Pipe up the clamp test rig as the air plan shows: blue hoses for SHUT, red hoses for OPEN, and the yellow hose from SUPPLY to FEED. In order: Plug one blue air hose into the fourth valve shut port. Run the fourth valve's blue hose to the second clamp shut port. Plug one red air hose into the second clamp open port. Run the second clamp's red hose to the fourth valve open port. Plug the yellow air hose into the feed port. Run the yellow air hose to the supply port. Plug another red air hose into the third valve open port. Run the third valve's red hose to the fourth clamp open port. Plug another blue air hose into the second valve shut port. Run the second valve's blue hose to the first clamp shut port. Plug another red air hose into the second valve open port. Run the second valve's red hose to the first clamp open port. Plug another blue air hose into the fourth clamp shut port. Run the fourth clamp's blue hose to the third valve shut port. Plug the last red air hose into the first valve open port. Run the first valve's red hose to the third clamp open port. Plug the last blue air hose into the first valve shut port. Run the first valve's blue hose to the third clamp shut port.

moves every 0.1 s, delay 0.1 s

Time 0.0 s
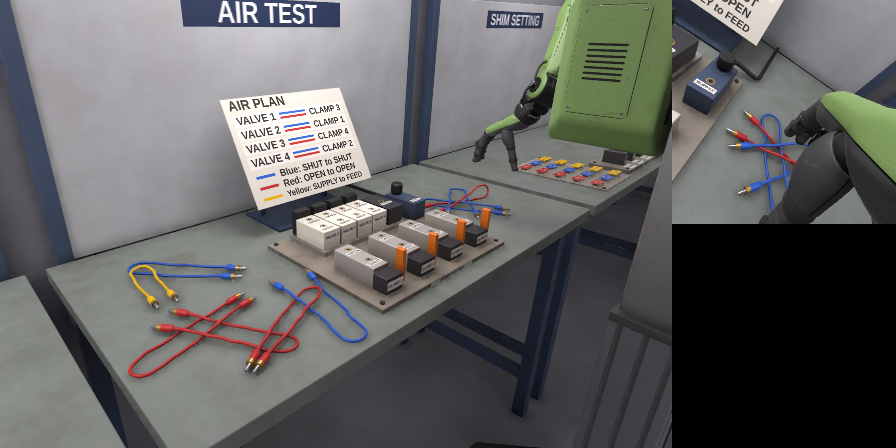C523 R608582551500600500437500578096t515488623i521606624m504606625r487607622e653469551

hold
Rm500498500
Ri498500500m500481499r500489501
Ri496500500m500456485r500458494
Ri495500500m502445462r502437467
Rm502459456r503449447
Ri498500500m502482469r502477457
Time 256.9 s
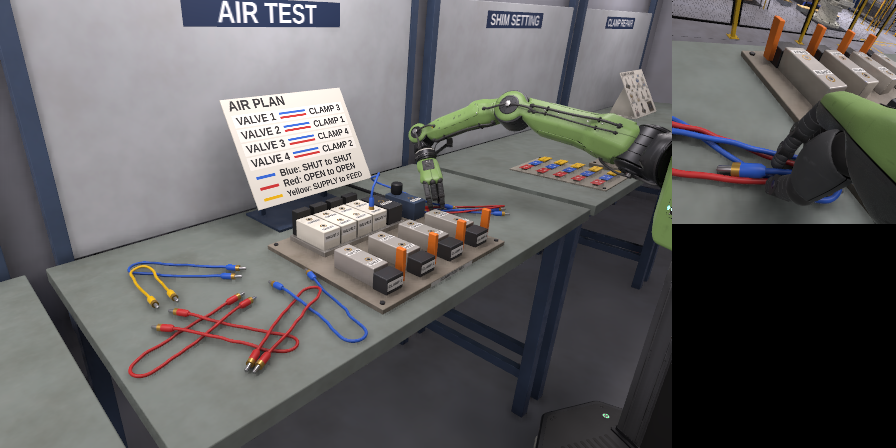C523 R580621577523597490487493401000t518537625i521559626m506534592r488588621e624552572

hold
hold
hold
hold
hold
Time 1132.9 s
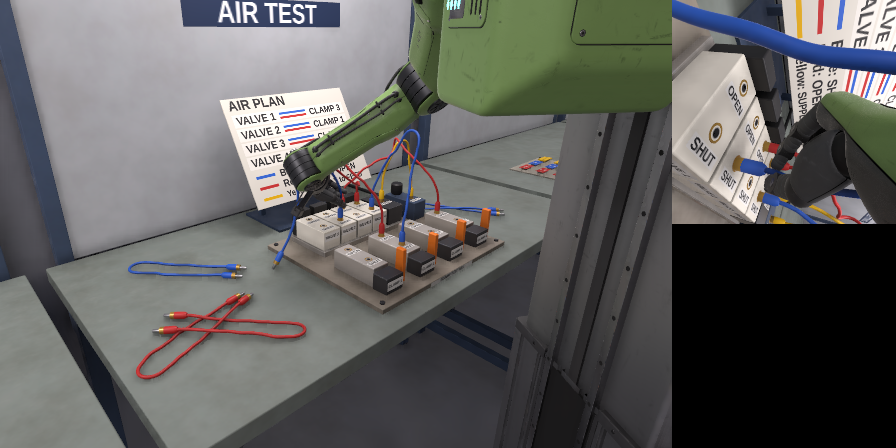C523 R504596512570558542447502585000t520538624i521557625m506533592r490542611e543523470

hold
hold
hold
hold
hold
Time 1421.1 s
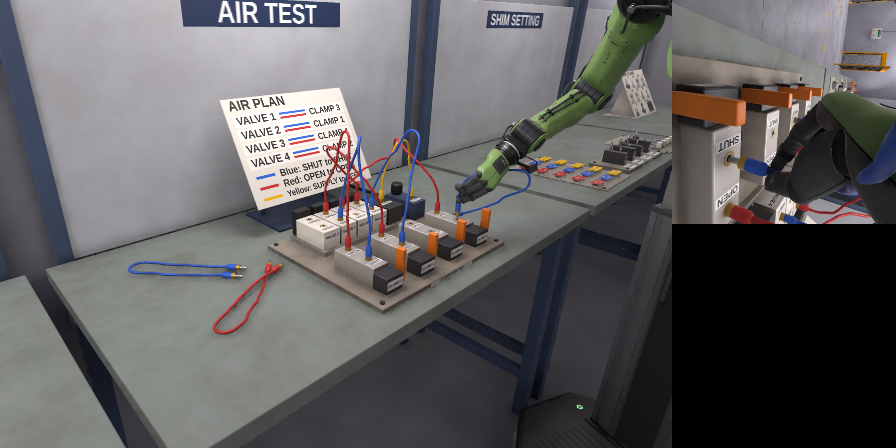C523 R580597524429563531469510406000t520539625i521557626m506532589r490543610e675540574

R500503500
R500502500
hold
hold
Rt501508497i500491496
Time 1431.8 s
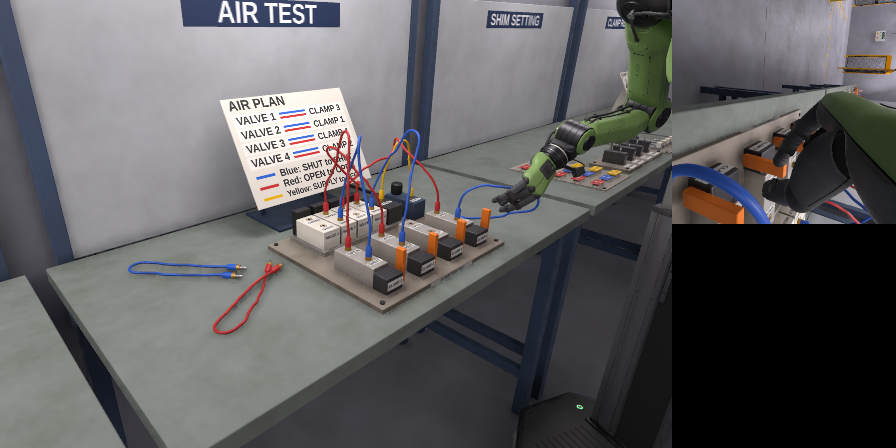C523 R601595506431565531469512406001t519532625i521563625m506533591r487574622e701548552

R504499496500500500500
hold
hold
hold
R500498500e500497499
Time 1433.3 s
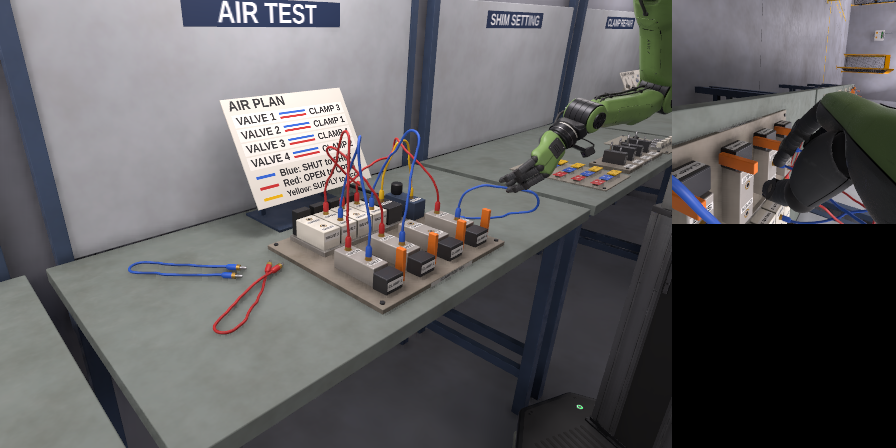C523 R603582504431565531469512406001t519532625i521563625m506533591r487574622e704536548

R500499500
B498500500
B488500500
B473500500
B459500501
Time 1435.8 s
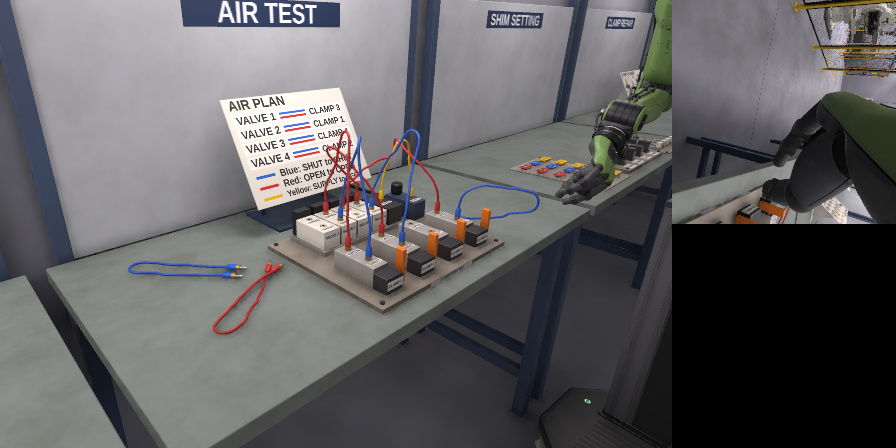C523 R623581483424565509498511401001t519532625i521563625m506533591r487574622e708536556

B540500500
B546500500
B551500500
B556500500
B560500501
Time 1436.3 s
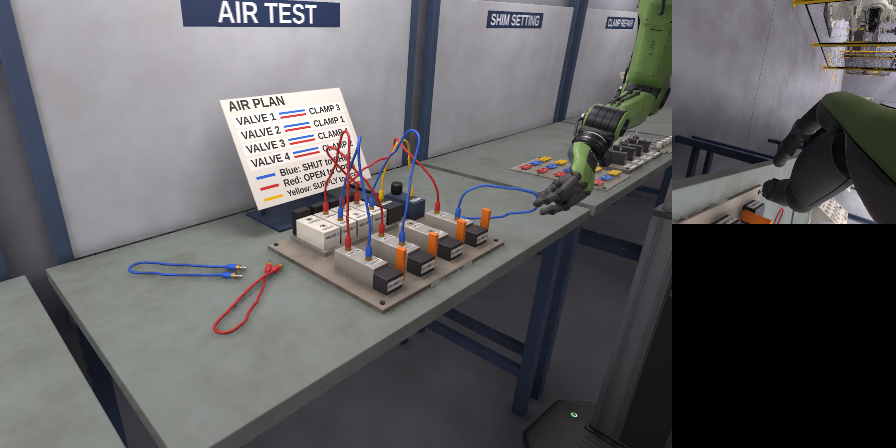C523 R604581468424565509498511401001t519532625i521563625m506533591r487574622e690536541

B564500501
B567500500
B569500500
B571500500
B572500500
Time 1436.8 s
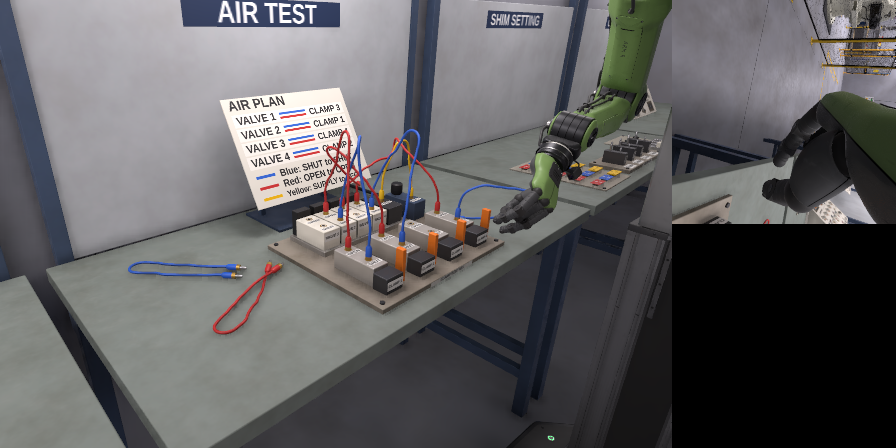C523 R576582445424565509499512401001t519532625i521563625m506533591r487574622e663536519

B571500500
B570500500
B569500500
B566500500
B563500501
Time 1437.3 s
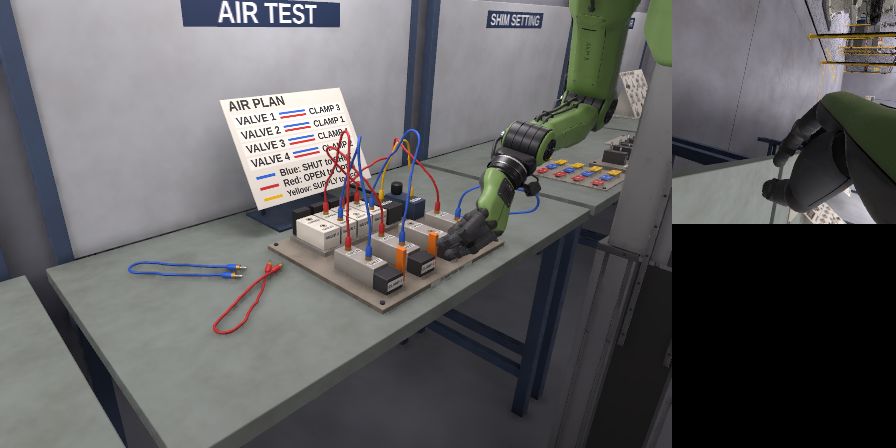C523 R546582420424565509499512401001t519532625i521563625m506533591r487574622e632536495

B559500501
B554500500
B549500500
B544500500
B538500500
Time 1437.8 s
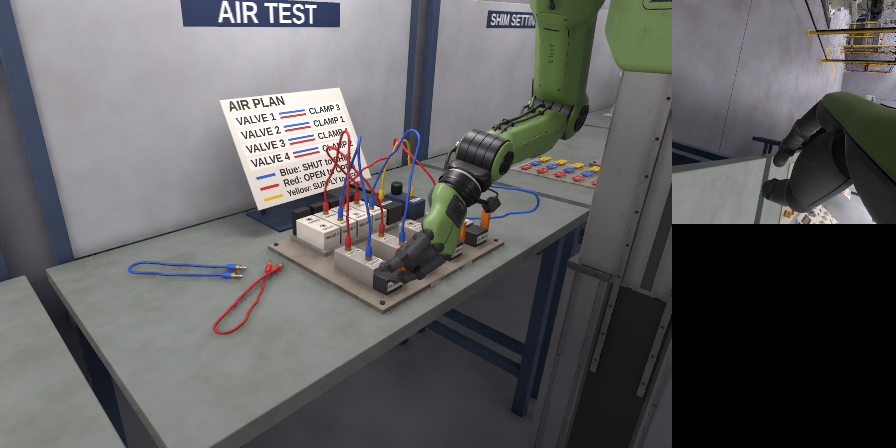C523 R522582401424565509499512401001t519532625i521563625m506533591r487574622e608536475

B531500500
B523500500
B516500500
B509500500
B503500498
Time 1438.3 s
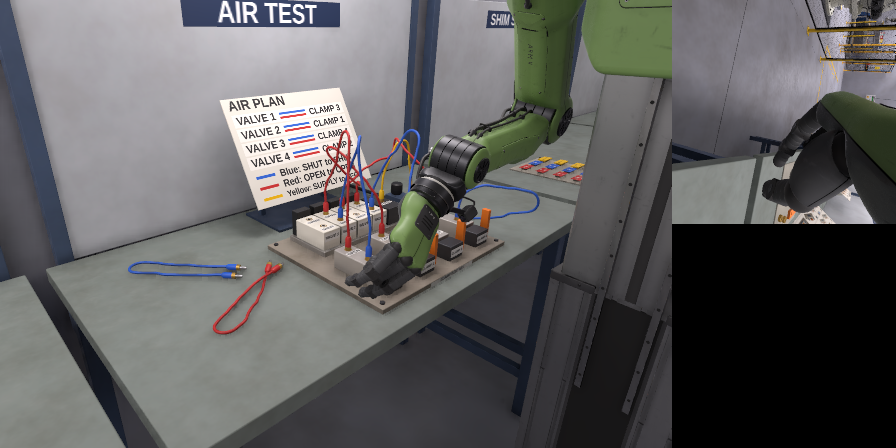C523 R512582392425565509499512401001t519532625i521563625m506533591r487574622e596536465

B500500492
B500500483
B500500473
B500500463
R500500501 B500500455
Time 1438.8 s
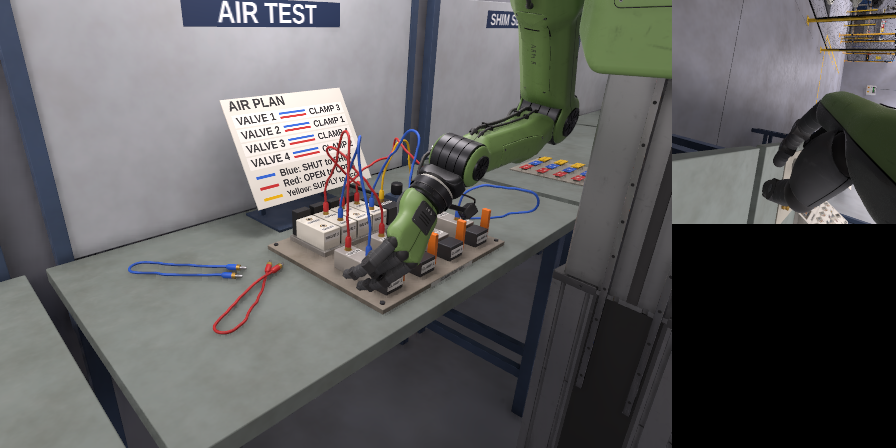C523 R512582398425565513493512401001t519532625i521563625m506533591r487574622e599536465

B500500447
B500500440
B500500434
B500500430
B500500426
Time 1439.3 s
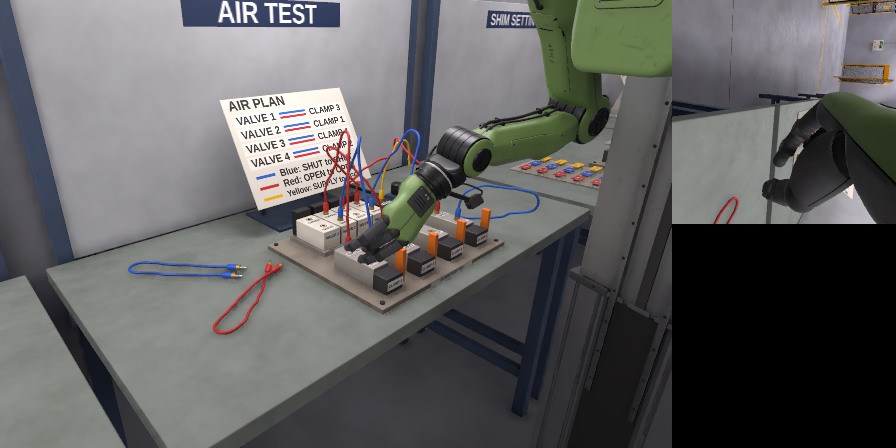C523 R514582419430565529471511405001t519532625i521563625m506533591r487574622e613536466

B500500422
B500500420
B500500419
R500500500 B500500420
B500500421
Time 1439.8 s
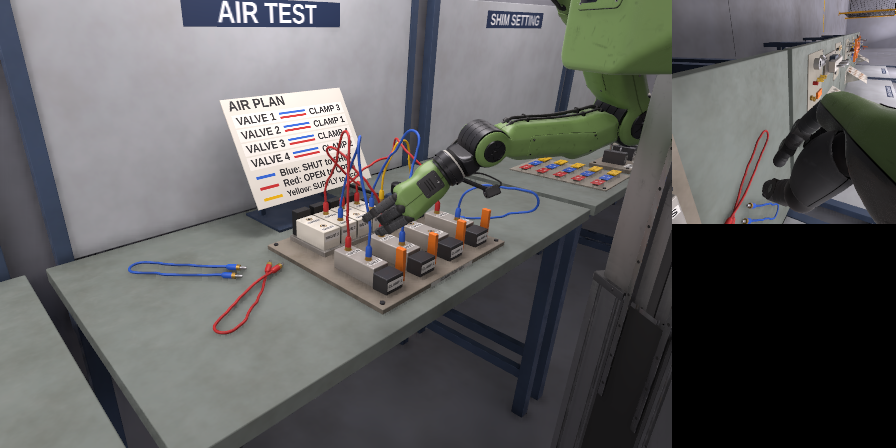C523 R525582446442565549444511418001t519532625i521563625m506533591r487574622e632536461

B500500425
B500500429
B500500433
B500500439
B500500447
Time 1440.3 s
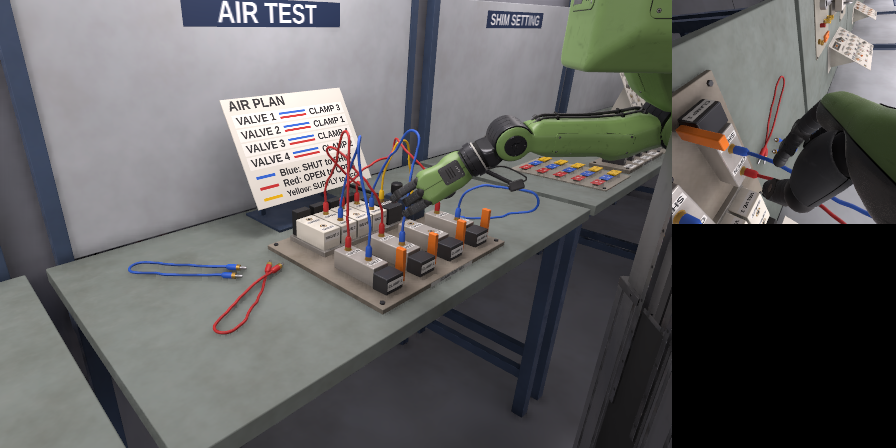C523 R541582467457565563424512436001t519532625i521563625m506533591r487574622e649536452

B500500454
B500500462
R499500499 B500500471
B500500481
B500500491
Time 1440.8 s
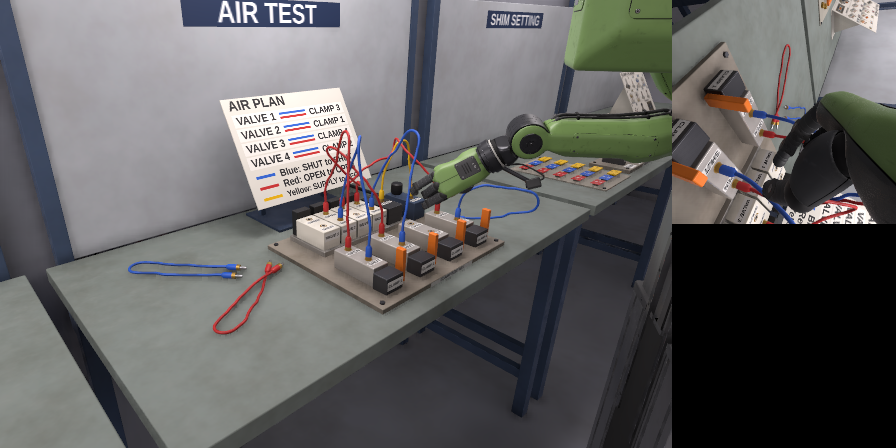C523 R552582475467565568415511448001t519532625i521563625m506533591r487574622e658536444

hold
hold
Rr500499500 B500500500
Rr500491500
hold
hold
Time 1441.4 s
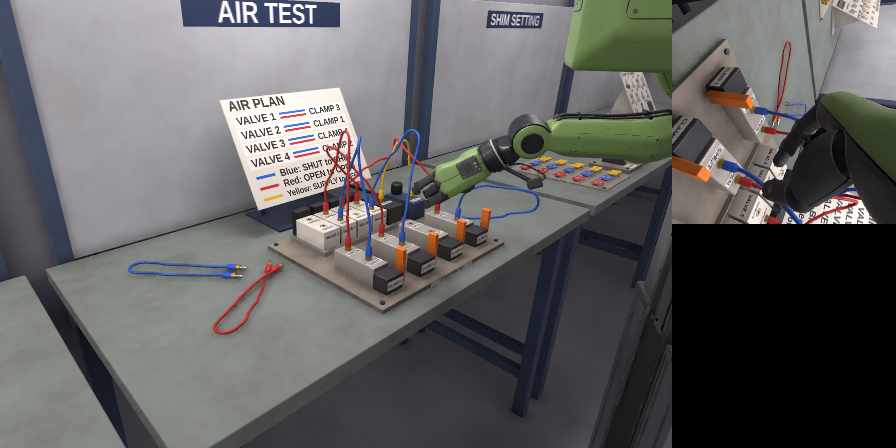C523 R553582476468565569415512449001t519532625i521563625m506533591r487572622e658536443

hold
hold
hold
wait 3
R501500500498501500500
R501501500496503501500
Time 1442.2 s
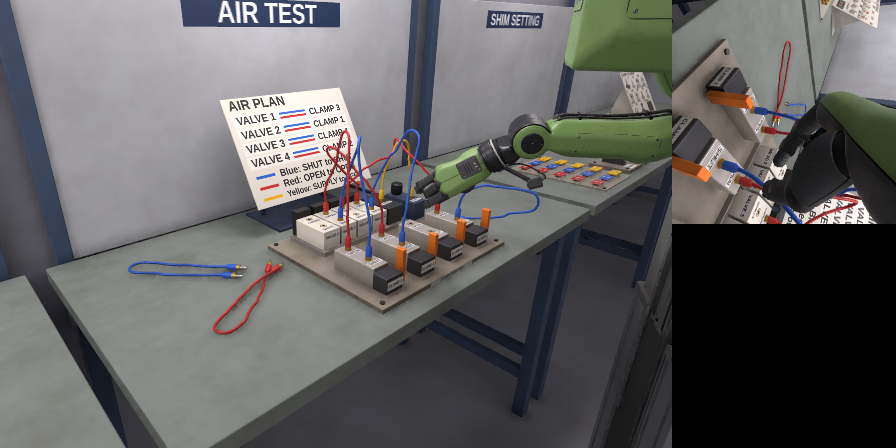C523 R553582476468565569415511449001t519532625i521563625m506533591r487565622e658536443

R501501501493505501500
R502501501492506501500
R502501501490507501500
R503502501489509501500
R503503501489509501500
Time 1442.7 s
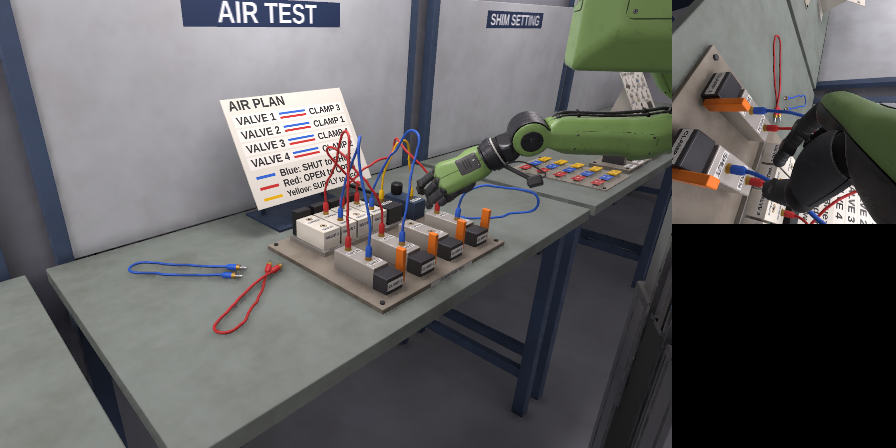C523 R554583476474574561409503458001t519532625i521563625m506533591r487565622e659535446

R502503501489509501500
R503502502489510501500
R503502502489510501500
R503502502489510501500
R503502502489510501500
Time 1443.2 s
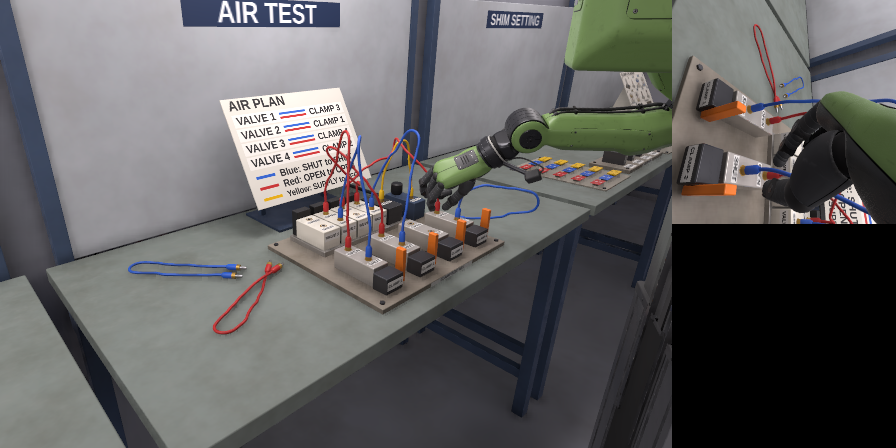C523 R556585477482586548403494476001t519532625i521563625m506533591r487565622e659534452

R503501502490510500500
R504502502490510500500
R504502503490511500500
R504502504490511500500
R504501504491511500500
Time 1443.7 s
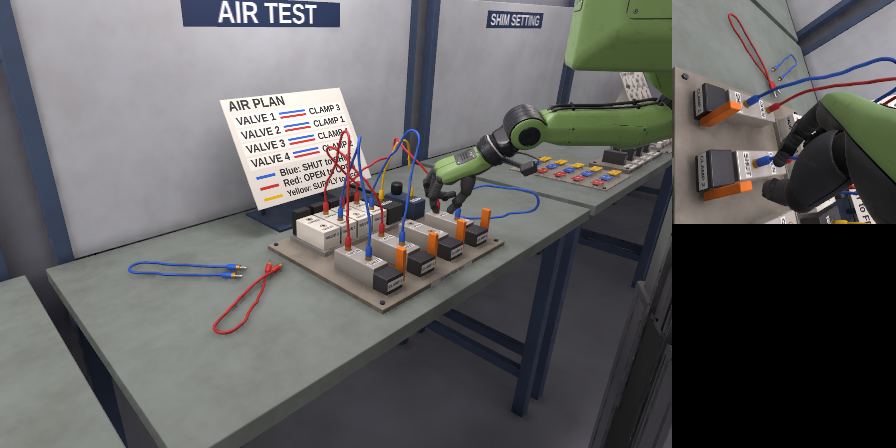C523 R559586477490594533400491497001t519532625i521563625m506533591r487565622e660533458

R504501504491511500500
R504501505492511500500
R505501506492511499500
R505501507493511499500
R505500508493511499500
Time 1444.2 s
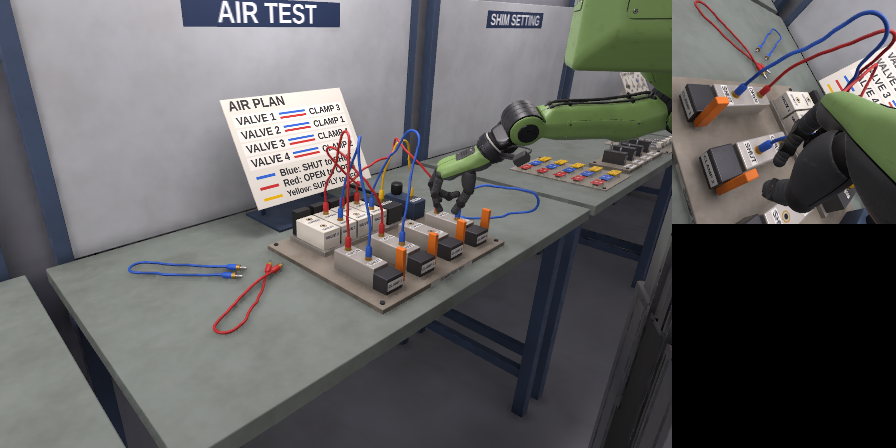C523 R562587480497598519402493520001t519532625i521563625m506533591r487565622e660531465

R506499510494511499500
R506498511495511499500
R506498513496511498500
R507497515497510497500
R507495517499510497500
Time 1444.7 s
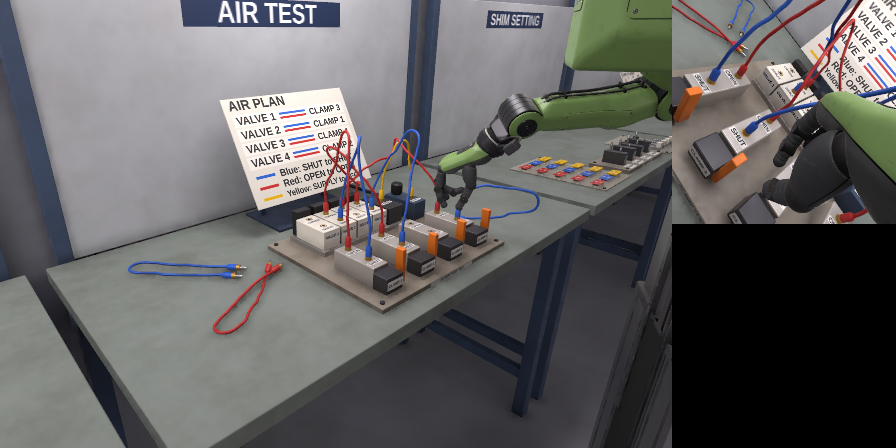C523 R565586485502600509408498540001t519532625i521563625m506533591r487565622e660526475

R508494519500509496500
R509493521502508496500
R509493521503507495500
R508492521504506495500
R508491521505506495500
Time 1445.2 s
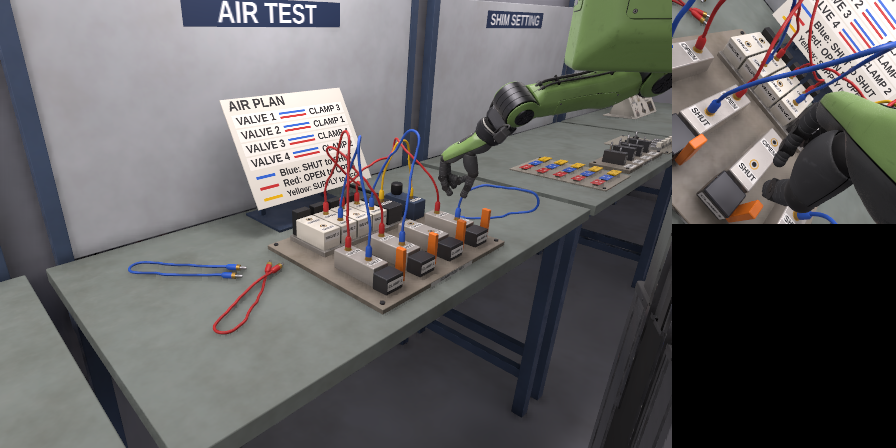C523 R570583496511599510416504554001t519532625i521563625m506533591r487565622e658517490

R508491521505507495500
R508492521506507495500
R508493521506508496500
R507492521506509497500
R508492521506511497500
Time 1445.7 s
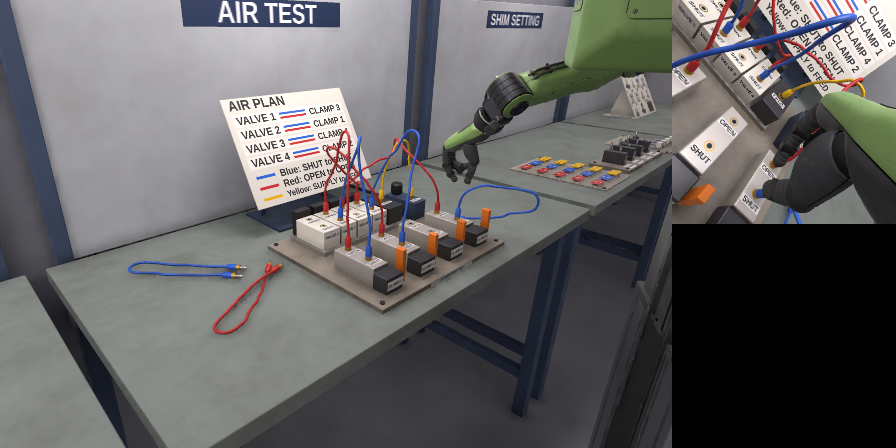C523 R575578508521596517425504565001t519532625i521563625m506533591r487565622e653508501

R508493522506512498500
R508495521505513500500
R508496519505514501500
R507497519504515502500
R507498518504515503500
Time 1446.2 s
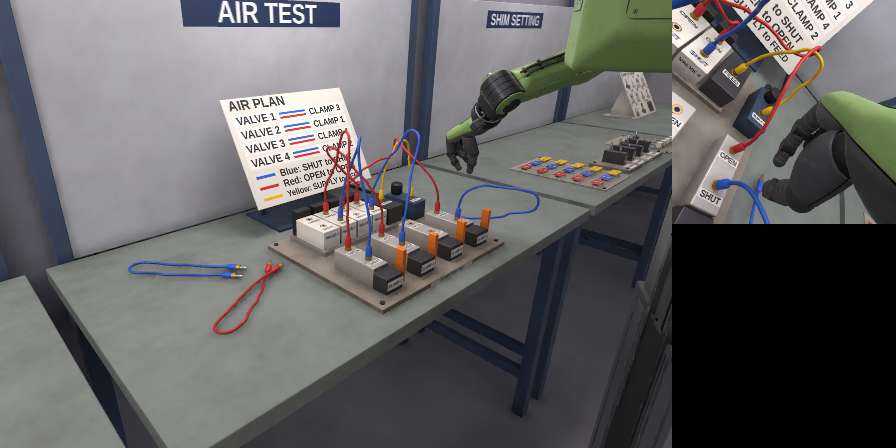C523 R580575519526594521443498582001t519532625i521563625m506533591r487565622e650505506

R506498518504515503500
R505499517504514504500
R505501515503514504500
R506502515503514504500
R506504514503514505500
